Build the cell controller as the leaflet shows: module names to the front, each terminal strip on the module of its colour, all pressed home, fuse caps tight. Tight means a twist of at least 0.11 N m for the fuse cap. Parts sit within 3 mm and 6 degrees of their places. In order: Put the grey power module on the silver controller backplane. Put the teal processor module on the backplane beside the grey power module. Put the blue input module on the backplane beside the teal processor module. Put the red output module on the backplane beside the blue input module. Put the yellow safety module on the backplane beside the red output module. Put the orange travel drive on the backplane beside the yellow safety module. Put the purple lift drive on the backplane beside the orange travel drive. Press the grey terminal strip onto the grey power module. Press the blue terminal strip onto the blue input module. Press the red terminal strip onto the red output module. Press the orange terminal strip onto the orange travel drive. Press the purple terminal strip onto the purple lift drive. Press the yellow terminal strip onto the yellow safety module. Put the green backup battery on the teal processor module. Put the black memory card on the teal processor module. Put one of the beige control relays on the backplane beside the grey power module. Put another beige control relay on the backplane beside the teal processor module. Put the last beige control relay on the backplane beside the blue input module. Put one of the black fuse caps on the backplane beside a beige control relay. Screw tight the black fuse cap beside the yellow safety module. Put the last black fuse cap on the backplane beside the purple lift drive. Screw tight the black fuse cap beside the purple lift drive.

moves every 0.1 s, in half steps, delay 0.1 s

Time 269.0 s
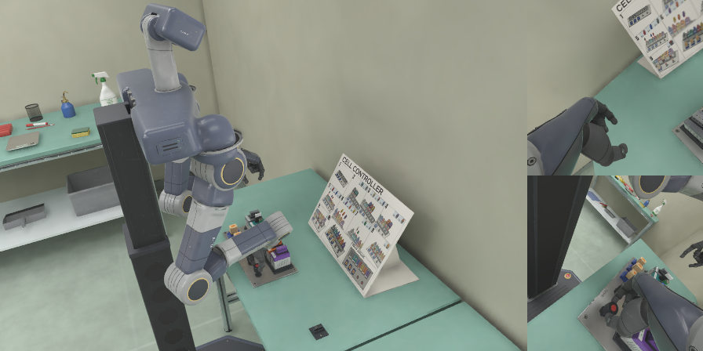C529 R472734522500600500439500580010t515530624i515565625m506544570r490541561l479539556e436682452 L470710622500600500405500469024t515481624i515427625m507457574r490460566l479461559e410688555

hold
Rm500500497r500501497l500500498
hold
Rm500500497r500501498l500501498
hold
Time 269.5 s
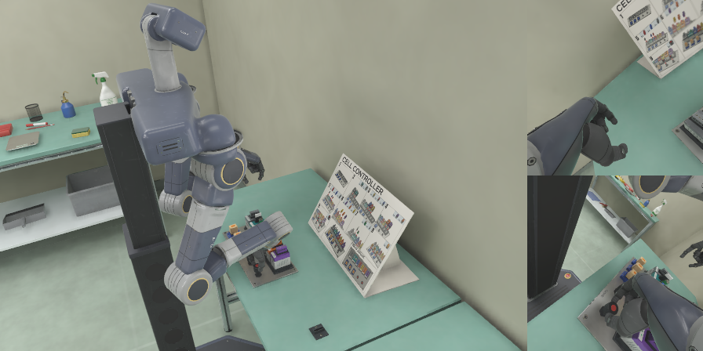C529 R472734522500600500439500580010t515530624i515565625m507544566r490541558l479539553e436682452 L470710622500600500405500469024t515481624i515427625m507457574r490460566l479461559e410688555

hold
Rm500501498r499501499l500501499
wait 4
Rt501505499i501495499m500500501r500500501l500500501
Rt500496500i500504500m500500502r500499502l500499502
Rt498495500i501505500m500500503r500499503
